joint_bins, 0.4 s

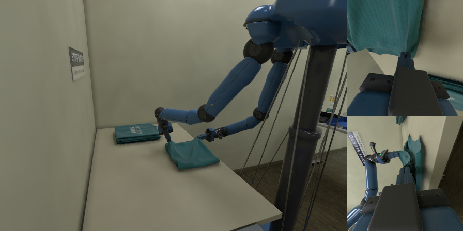R joints 5 4 54 98 -66 -39, 495 -46 56, 48 87 -11, 5 -15 -99, 2. L joints 5 28 58 23 -88 130, 600 176 77, 1 -39 -92, 69 67 -27, 4. Torso joints 756. Base. Camera -173 1025 571, 63 -73 -27, -75 -66 3

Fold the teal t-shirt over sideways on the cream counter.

129 134 122 126 129 139 0 123 140 105 122 145 153 0 128 128 128 128
